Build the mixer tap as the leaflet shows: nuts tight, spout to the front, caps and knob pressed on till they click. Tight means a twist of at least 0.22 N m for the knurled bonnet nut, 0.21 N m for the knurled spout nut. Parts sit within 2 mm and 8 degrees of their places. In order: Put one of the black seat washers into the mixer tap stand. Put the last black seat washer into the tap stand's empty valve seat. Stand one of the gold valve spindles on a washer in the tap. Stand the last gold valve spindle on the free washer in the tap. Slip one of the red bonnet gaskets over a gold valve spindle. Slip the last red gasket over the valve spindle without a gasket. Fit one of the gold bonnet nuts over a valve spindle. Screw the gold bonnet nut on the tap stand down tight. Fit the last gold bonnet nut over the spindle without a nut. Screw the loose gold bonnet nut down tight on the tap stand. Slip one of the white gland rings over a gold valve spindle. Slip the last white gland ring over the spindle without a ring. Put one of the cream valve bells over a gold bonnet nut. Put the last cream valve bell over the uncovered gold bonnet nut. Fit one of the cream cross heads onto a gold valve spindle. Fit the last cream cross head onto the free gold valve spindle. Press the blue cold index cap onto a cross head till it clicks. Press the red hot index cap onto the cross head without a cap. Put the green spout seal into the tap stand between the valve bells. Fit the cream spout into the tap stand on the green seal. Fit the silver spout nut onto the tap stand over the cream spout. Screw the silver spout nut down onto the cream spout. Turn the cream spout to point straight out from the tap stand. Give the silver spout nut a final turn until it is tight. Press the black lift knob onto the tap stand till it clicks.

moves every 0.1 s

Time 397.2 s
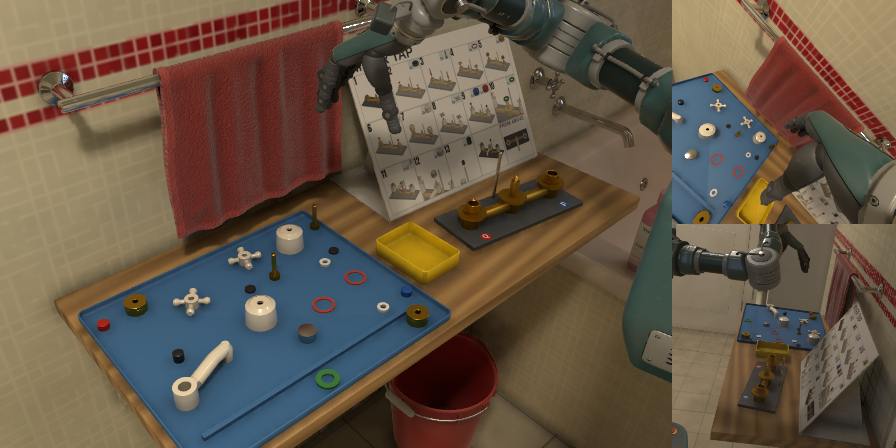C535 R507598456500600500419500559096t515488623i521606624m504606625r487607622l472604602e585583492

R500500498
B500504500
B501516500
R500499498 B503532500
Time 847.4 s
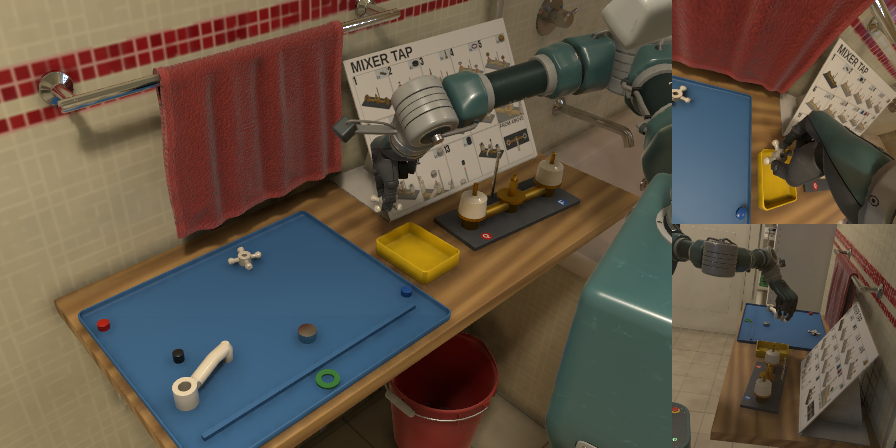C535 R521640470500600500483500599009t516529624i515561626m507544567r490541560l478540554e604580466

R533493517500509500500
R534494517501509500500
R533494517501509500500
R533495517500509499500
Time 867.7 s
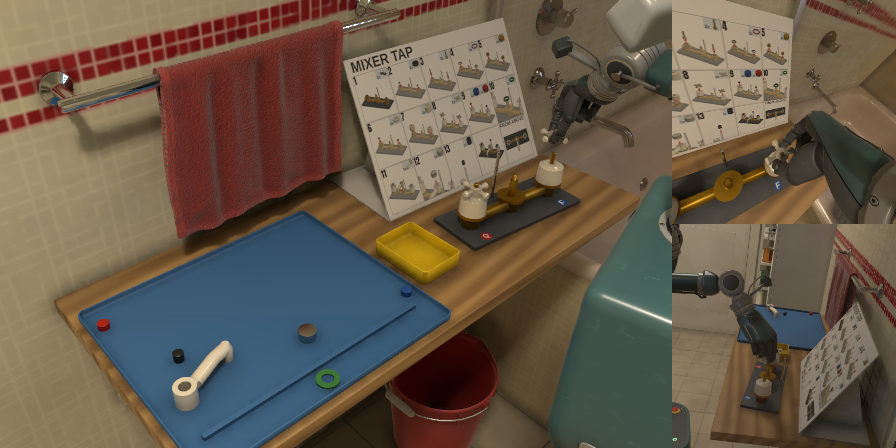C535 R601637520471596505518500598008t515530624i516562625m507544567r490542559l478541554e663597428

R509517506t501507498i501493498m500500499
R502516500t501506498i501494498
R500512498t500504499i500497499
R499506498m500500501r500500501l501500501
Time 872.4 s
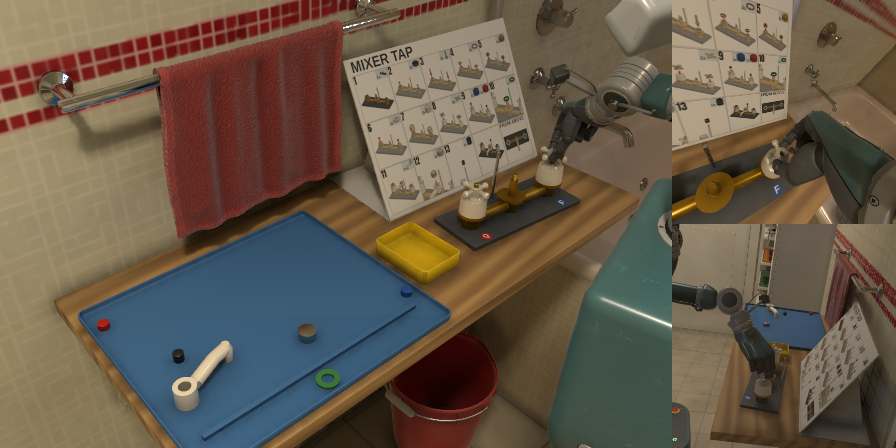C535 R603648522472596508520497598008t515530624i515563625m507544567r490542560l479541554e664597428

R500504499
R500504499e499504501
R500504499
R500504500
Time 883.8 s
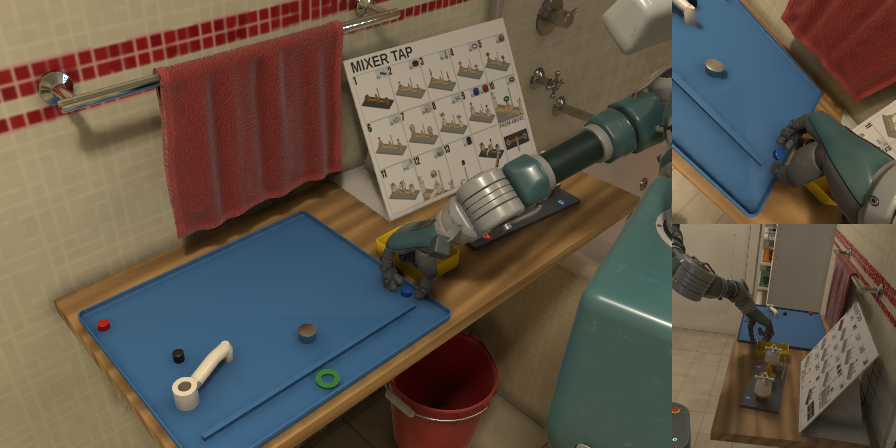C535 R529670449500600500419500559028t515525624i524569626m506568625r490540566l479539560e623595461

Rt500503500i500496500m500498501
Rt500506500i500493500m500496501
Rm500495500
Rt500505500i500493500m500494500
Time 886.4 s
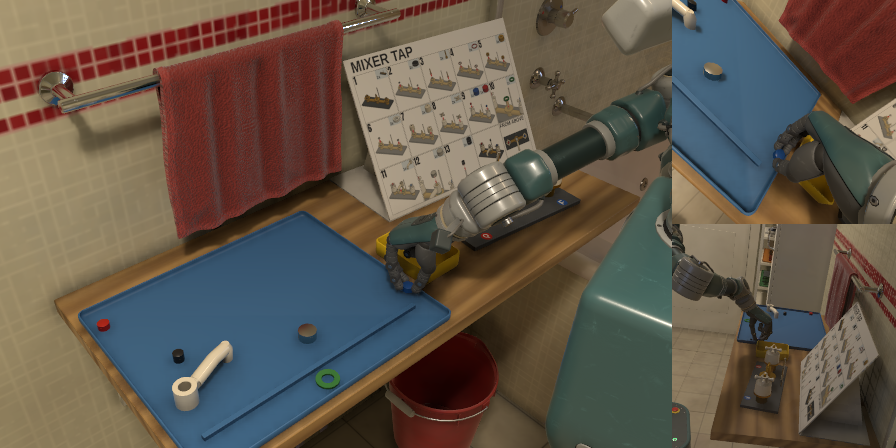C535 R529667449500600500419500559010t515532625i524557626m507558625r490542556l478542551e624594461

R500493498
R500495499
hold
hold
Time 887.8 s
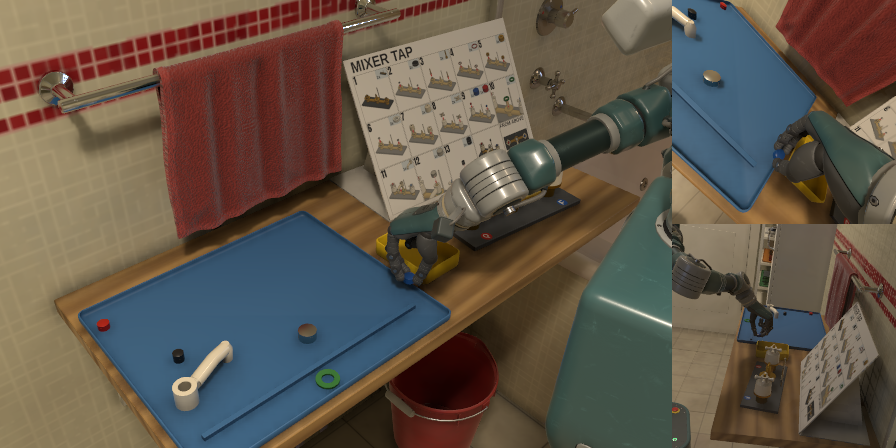C535 R529662449500600500419500559010t515532625i524557626m507558625r490542556l478542551e626593460

R509476504500503500500
R514477508500506500500
R519481513500509500500
R521485516500511500500
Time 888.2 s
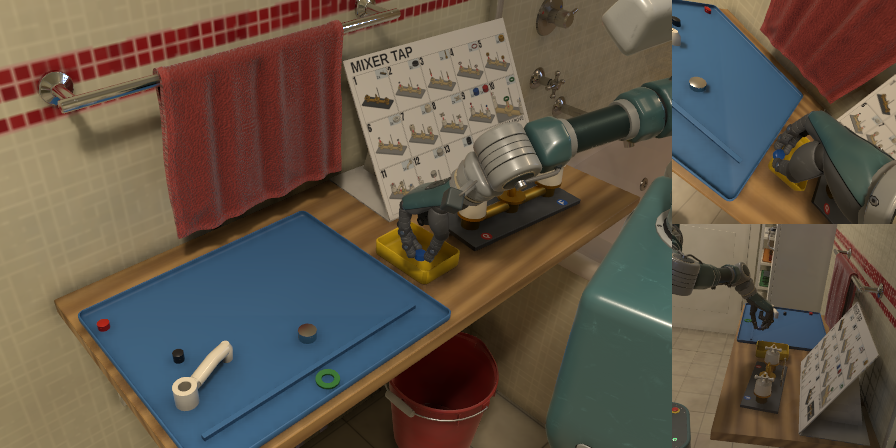C535 R534653453500600500424500565010t515532625i524557626m506558625r490542556l478542551e633591457

R523486517500512500500
R524486518500512499500
R525486518500512499500e524502483
R525487517500512500500e523504483
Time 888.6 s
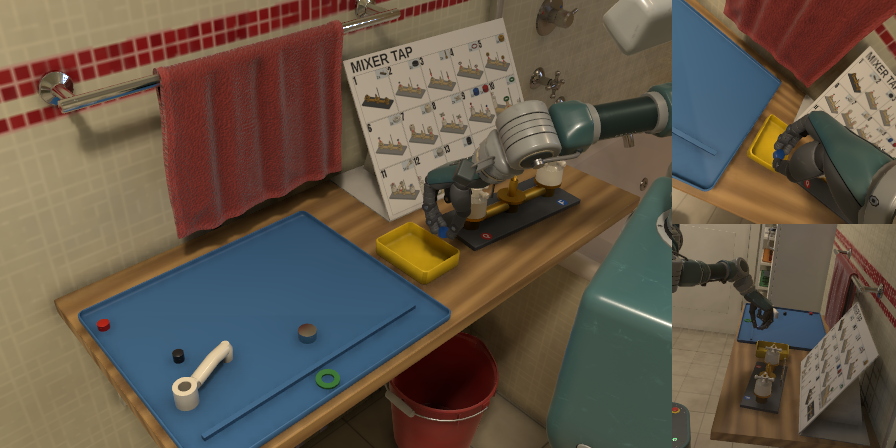C535 R544647461500600500436500577010t515532625i524557626m506558625r490542556l478542551e642590451

R524488517500512500500t503511497i499493498m499496499r500501500
R523487517501512500500
R523487517500513499500
R523488516500513500500
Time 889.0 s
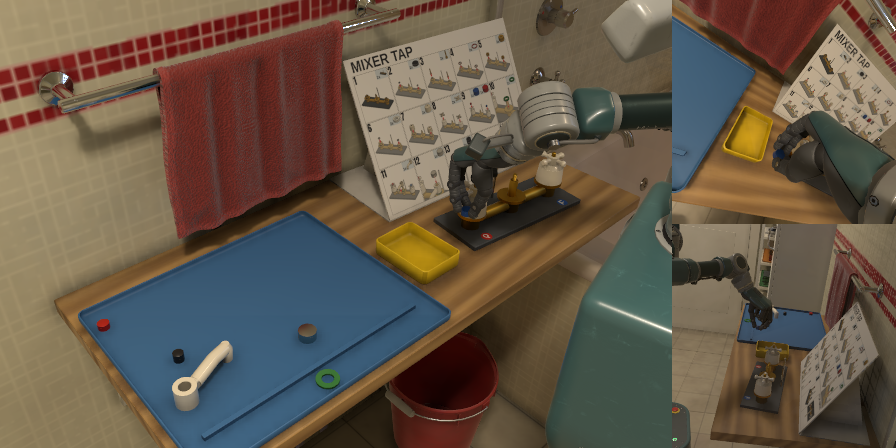C535 R554642468500600500450500587010t516533625i525557626m506557626r490543556l478542551e650591445

R523489517500512500500
R524490519501511500500t501512496
R523492522501511499500e510508487
R523495524500511499500i498492497m500496498e509510490
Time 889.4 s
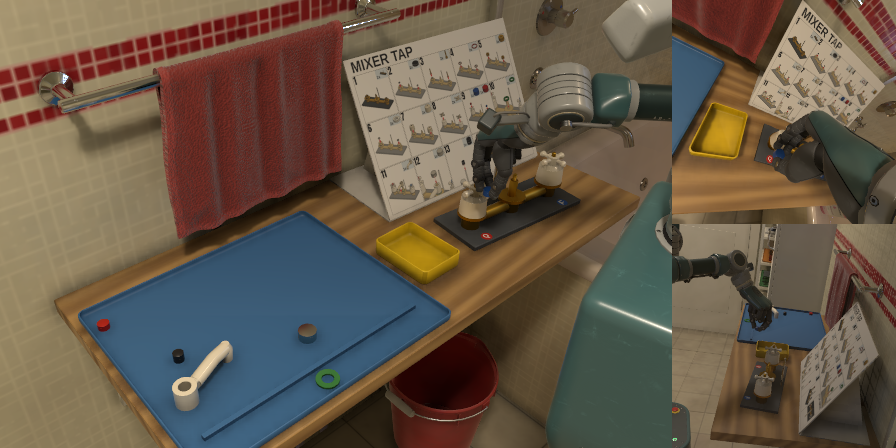C535 R563639476500600500465500594009t516533624i525558626m506558626r490543556l478542551e655592440

R523496525500511500500
R525497525500511500500
R525498525501511500500t501512496
R524498526500511500500t501513496
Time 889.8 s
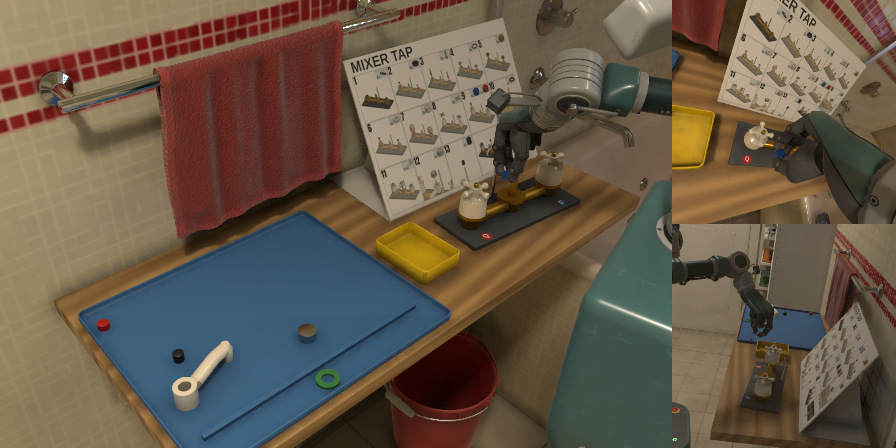C535 R573637487500600500480500598009t515533624i525557626m506557626r490543556l478542551e658594436

R524499526500510499500e504503495
R524498526500510499500t502513496
R524498526501511500500
R524498527501511500500
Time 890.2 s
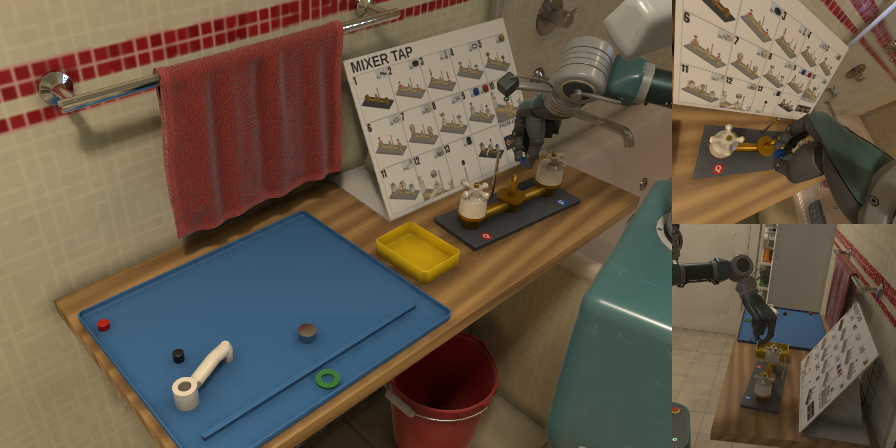C535 R583637498500600500495500600009t515533624i525557626m506558626r490543556l478542551e659594435

R523499528501510500500
R523500529500510500500e498501502
R524501529500509500500e497502503
R525503529501508500500e497501503
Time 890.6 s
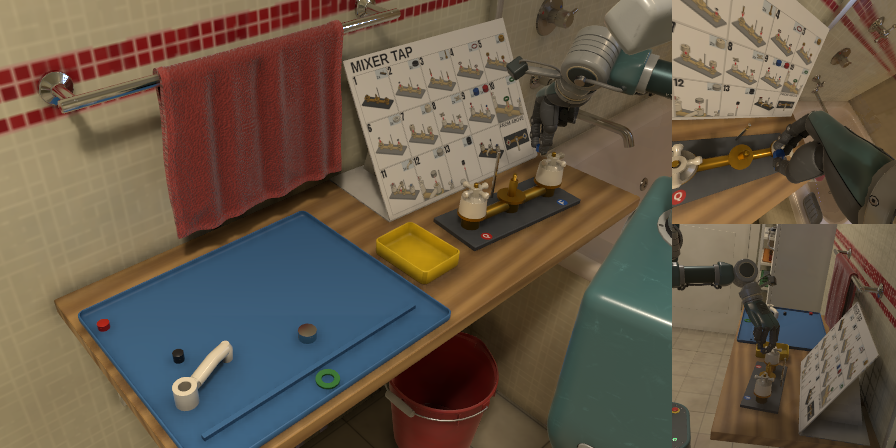C535 R593637510500600499509501600009t515533624i525557626m506558626r490543556l478542551e658594435

R525504528501508499500e498500503
R524504527501507499500
R517508520501505500500
R510514511
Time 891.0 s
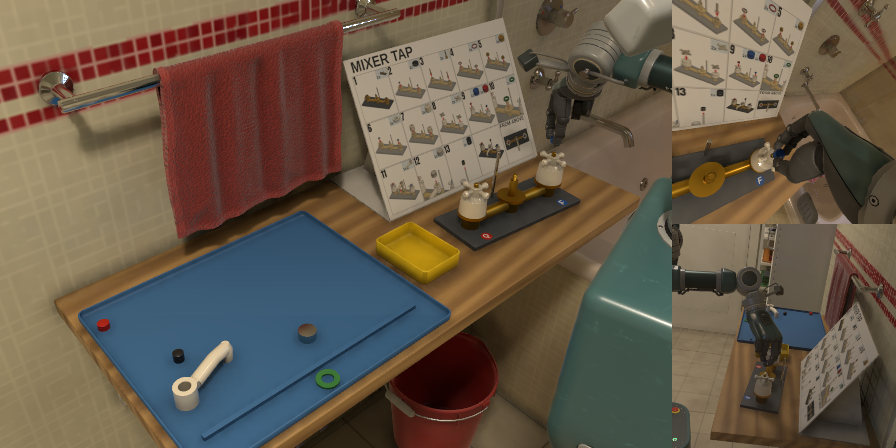C535 R602640521500600500518500598009t515533624i525557626m506558626r490543556l478542551e657594437

R504515503500501500500
R501511500
R500505499
hold
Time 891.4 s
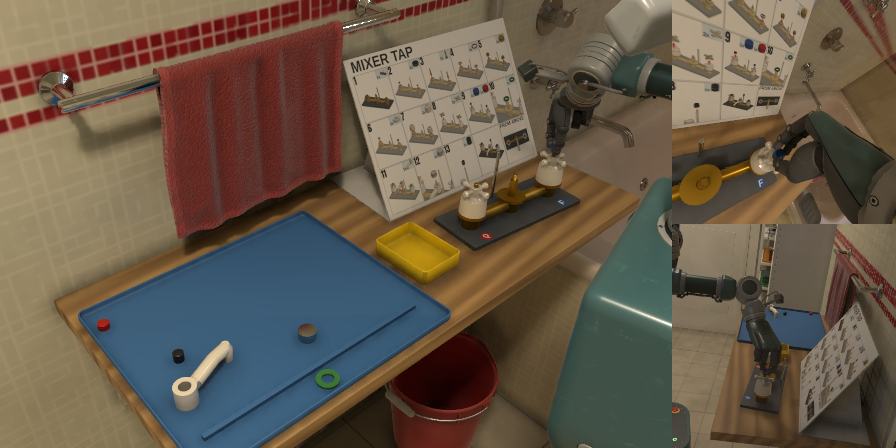C535 R603645522500600500519500598009t515533624i525557626m506558626r490543556l478542551e657593437

R500500499
Ri497491497
hold
hold
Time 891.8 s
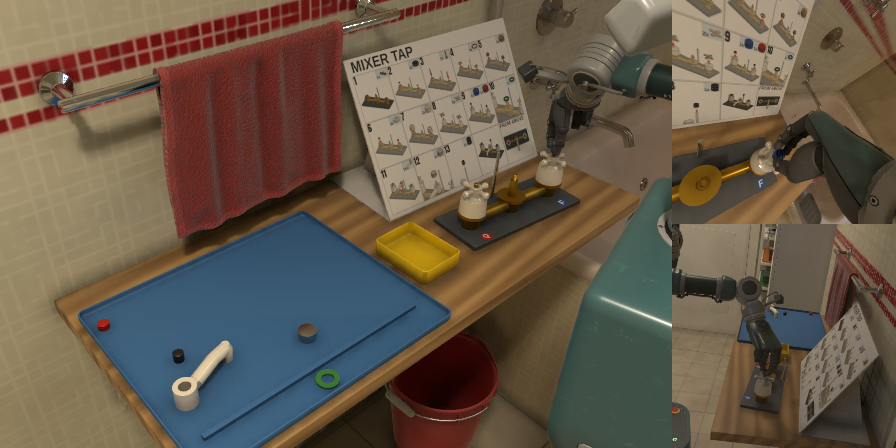C535 R603645522500600500519500598009t515533624i524557626m506558626r490543556l478542551e657593437

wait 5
R499499499
R499500499
R499501499
R499502499
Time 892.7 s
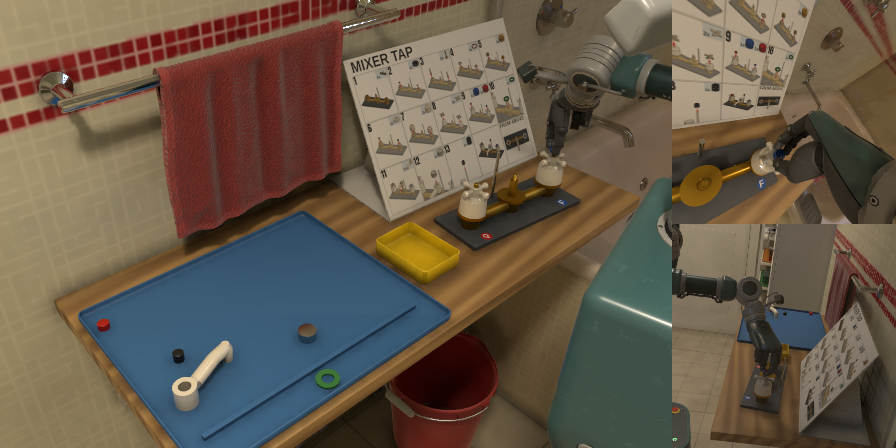C535 R603645522500600500519500598009t515533624i524557626m506558626r490543556l478542551e657593437

R499502499
R499502499
R500502499
R500502499
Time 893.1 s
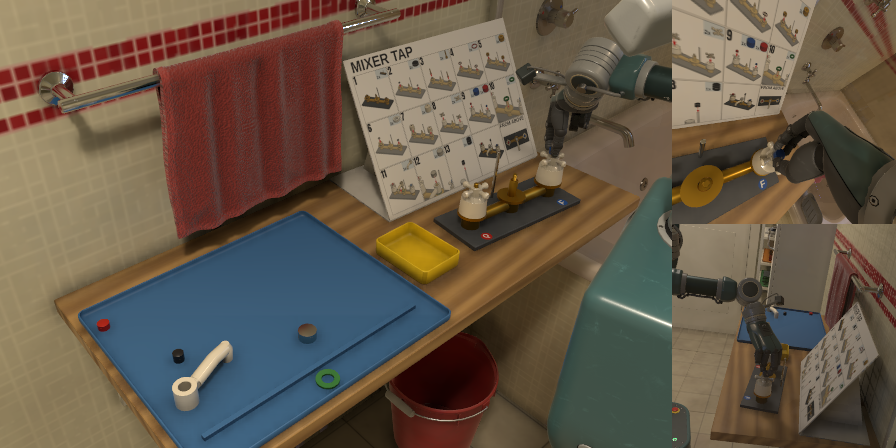C535 R603646522500600500519500598009t515533624i524557626m506557625r490543556l478542551e657593438

R500502499
Rt501512497
hold
hold
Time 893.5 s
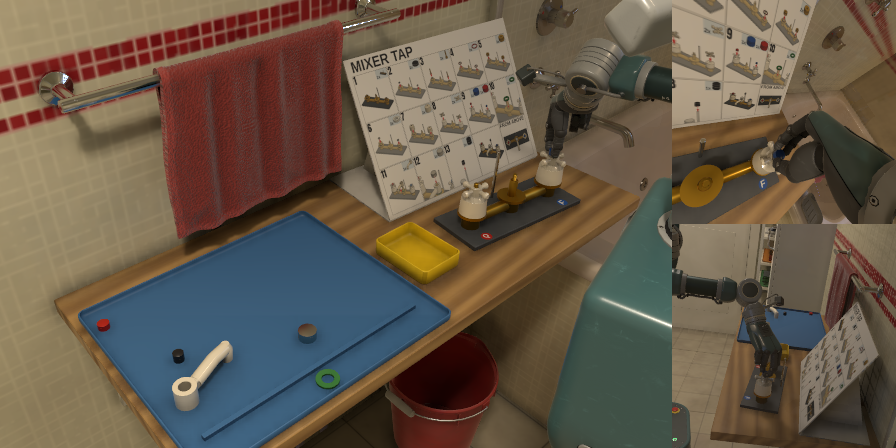C535 R603647522500600500519500598009t515533625i524557626m506557625r490543556l478542551e657593438

hold
hold
hold
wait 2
R500500498t501516495i498490497m500494498
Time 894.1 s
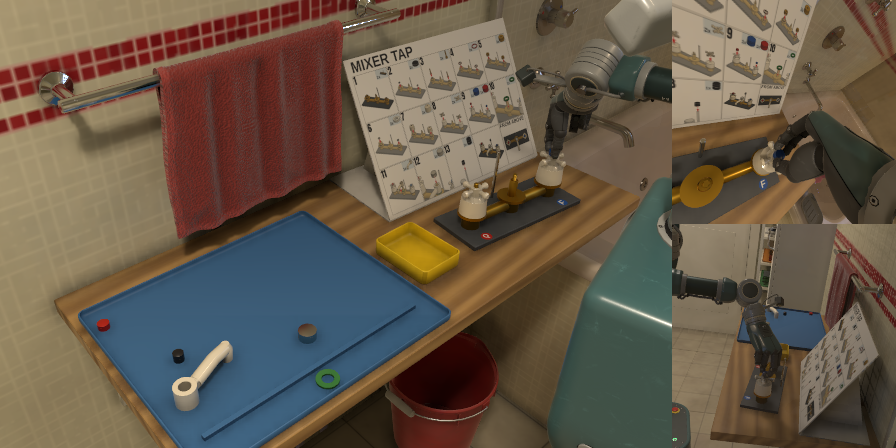C535 R603647523500600500519500598009t515533625i524557626m506557625r490543556l478542551e657593438

Rt502523492i497487495m500491496
Rt503524491i497486495m500490495
R500501498i497486494
hold
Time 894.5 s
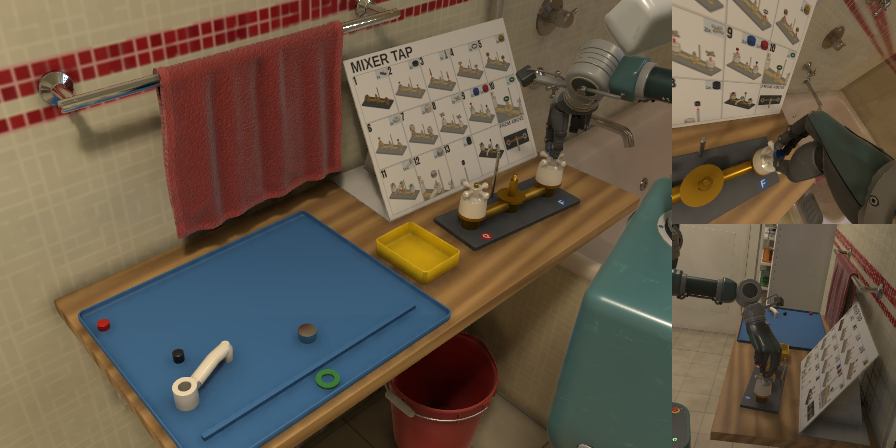C535 R603647522500600500519500598008t514534624i524557626m506557626r490543556l478542551e657593437

R499502499
R499502499
R499503499
hold
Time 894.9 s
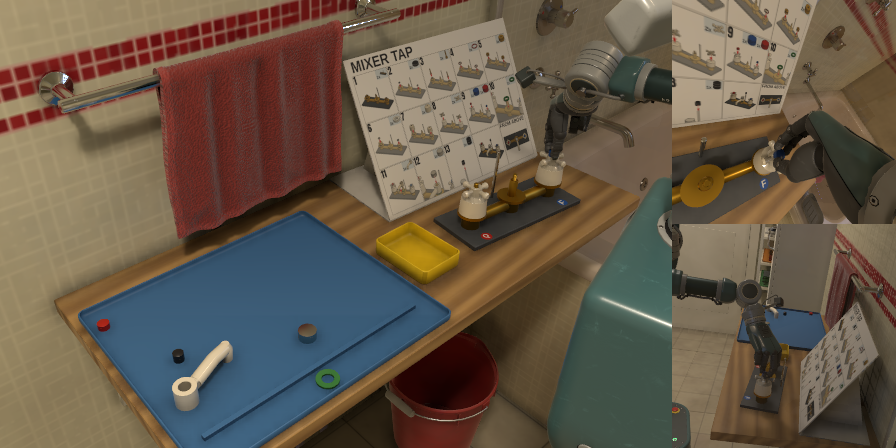C535 R603647522500600500519500598008t514534624i524556626m506557625r490543556l478542551e657593438

R500503499
hold
hold
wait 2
R500503498
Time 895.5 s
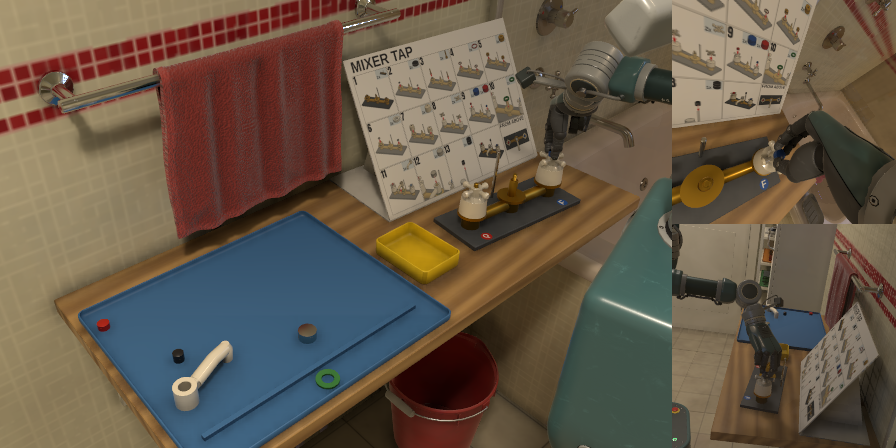C535 R603647522500600500519500598008t514534624i524556626m506557625r490543556l478542551e657593438

hold
hold
R500502499
R500501499t503519493i498489496m500492496
R500500498t503516495i498491497m500494498
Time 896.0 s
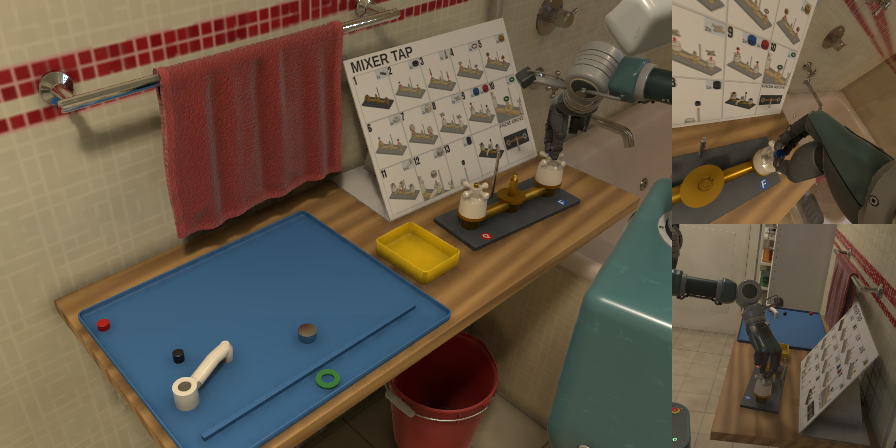C535 R603647522500600500519500598008t514534624i524556626m506558625r490543556l478542551e657593438

R500499498t502513496i498492497m500495498
Rt502511496i498492497m500496498
Rt502510497i498493497
R500499499t502510497m500497498
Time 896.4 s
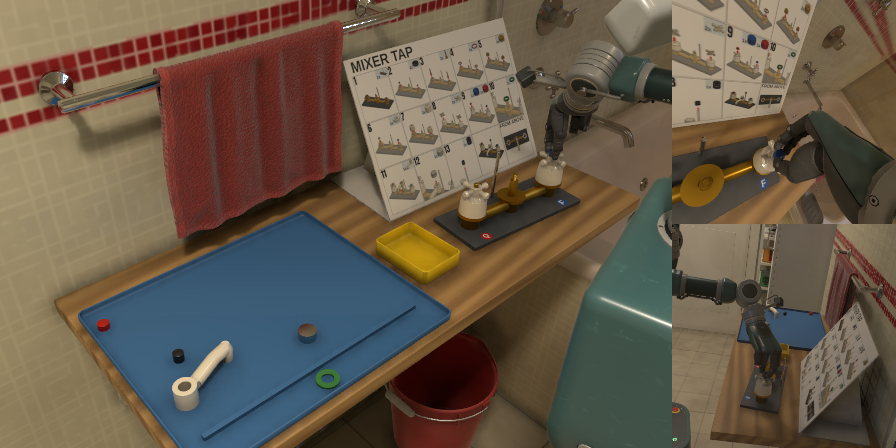C535 R603647522500600500519500598009t515533624i524557626m506558625r490543556l478542551e657593437

R500498499t502509498i499494498m500497499
Rl500499501
R500498499t501508498m500497499r500500501
hold
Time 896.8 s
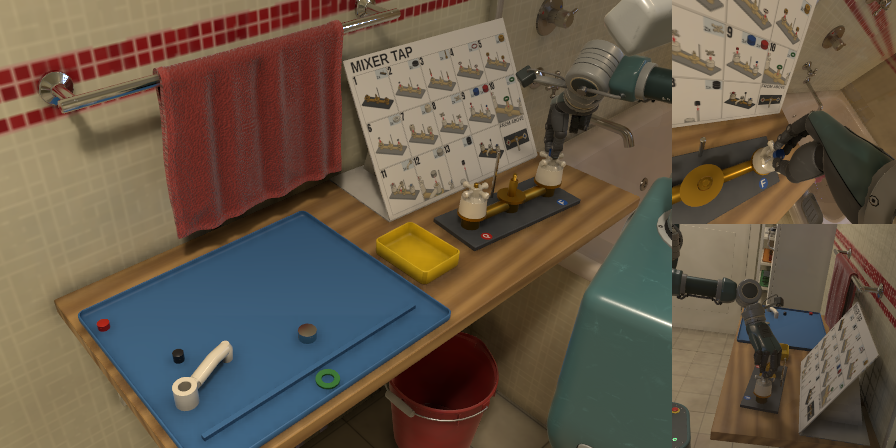C535 R603647522500600500519500598010t515533625i525557626m506558625r490543556l478541551e657593437

Rr500499501l501500501
Rr500499501
hold
Ri498494498m500498499
hold
Rr500500501l500499501
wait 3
R500498498
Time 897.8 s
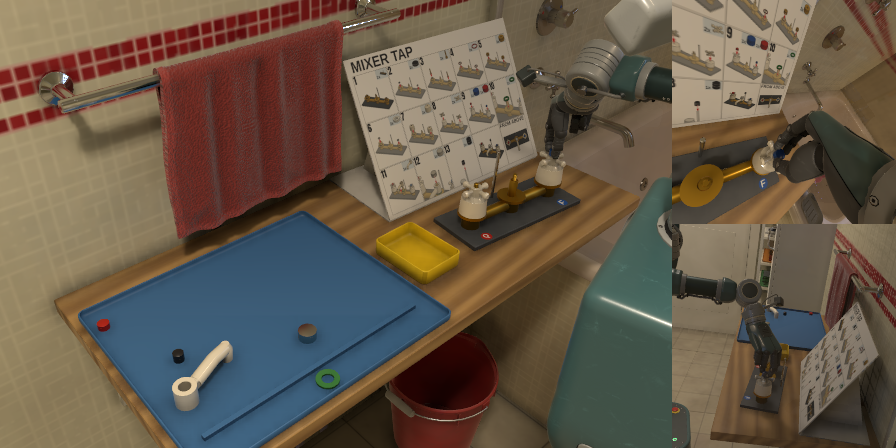C535 R603647522500600500519500598010t515533625i524557626m506558626r490542559l478540553e657593437

R499497499
hold
R499498499
R500497498
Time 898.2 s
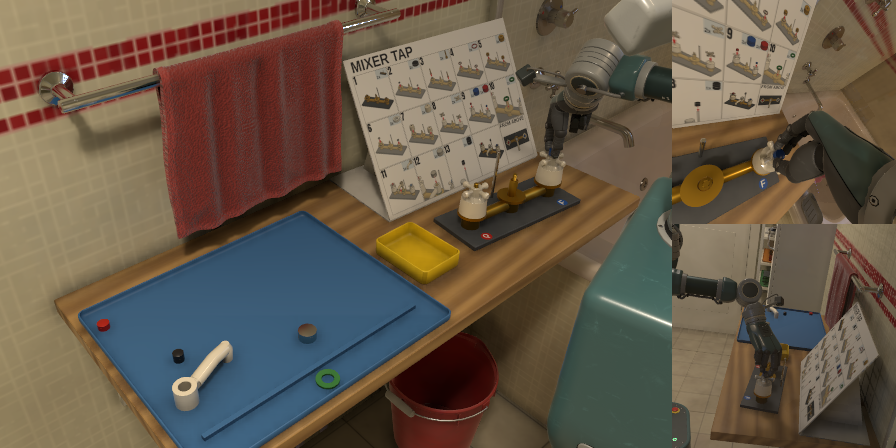C535 R603646522500600500519500598010t515533625i524557626m506558626r490542559l478540553e657593437

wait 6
Rt502508498m500497499
hold
hold
hold
R500497499
R500496499
hold
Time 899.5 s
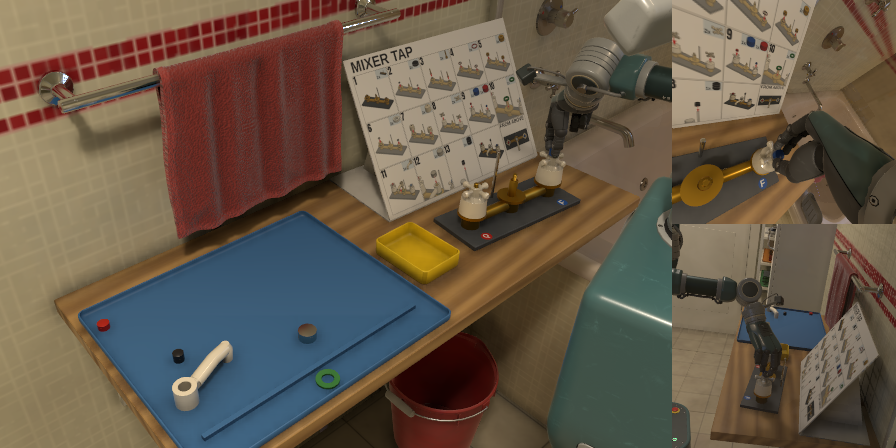C535 R603646522500600500519500598010t515532625i524557626m506558626r490542559l478540553e657593437

R500496499
hold
R500499498t500504499m500497499
Rt499500500i501500500m500499499
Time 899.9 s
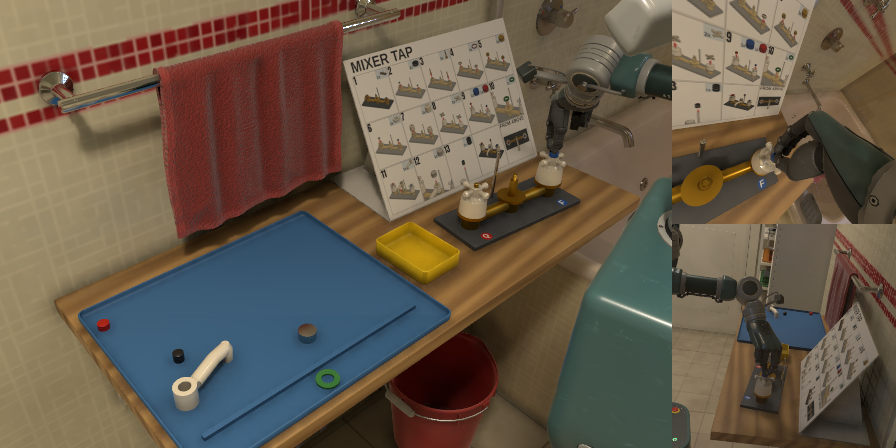C535 R603645522500600500519500598000t516539623i523552624m506556625r490542559l478540553e657593437

Rr500500501l501500501
R500500499
hold
Ri499500500
hold
